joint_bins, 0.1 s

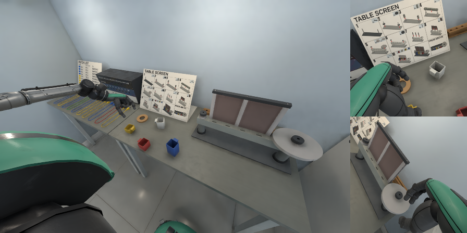R joints 82 82 -64 121 89 -53 5, 494 -242 283, 15 9 -98, 82 55 17, 35, tips 15 22 125, 24 72 126, 6 72 125, -10 40 66, -21 39 59. L joints 53 102 -66 82 140 -45 -27, 424 568 159, 0 -38 -92, -99 -10 4, 44, tips 15 -6 125, 15 -87 126, 6 -44 75, -10 -40 66, -21 -39 60. Torso joints 230. Base. Head 32 34. Camera 137 47 549, 62 44 -65, 53 -85 -7

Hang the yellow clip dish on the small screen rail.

128 128 128 128 128 128 128 94 128 128 128 128 128 128 128 128 128 128 128 128 128 128 128 128 125 122 121 136 128 119 117 128 128 128 128 128 128 128 128 128 128 128 128 128 128 128 128 128 128 128 128 128
